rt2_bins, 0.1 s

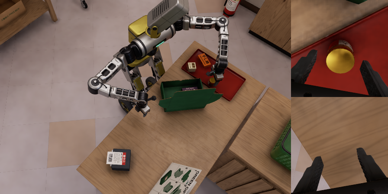R 336 -335 871, 0 0 -100, 100 0 0, 60. L 472 235 865, 0 0 -100, -88 48 0, 77. Base. Camera 817 -807 2448, -31 32 -90, 65 76 5

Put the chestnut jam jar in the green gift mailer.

0 128 128 128 128 128 128 115 128 128 123 128 128 128 76 128 128 128
